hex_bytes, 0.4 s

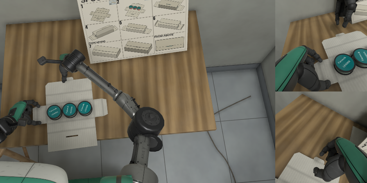R -296 1171 502, -26 91 -32, -17 28 94, 21, tips 15 22 124, 15 72 125, 6 43 74, -10 40 66, -22 39 59. L -398 1220 355, 45 89 8, 18 0 -98, 37, tips 15 -11 125, 16 -80 126, 6 -45 63, -10 -43 56, -22 -42 51. Base. Camera 1241, 0 94 35, 100 0 0

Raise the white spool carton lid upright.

79E8C990193A8248A7C588027F280080080080080080080080080080080080080083481C7B68F4820862C4F800800800800800800800800800800800800800800800800800800
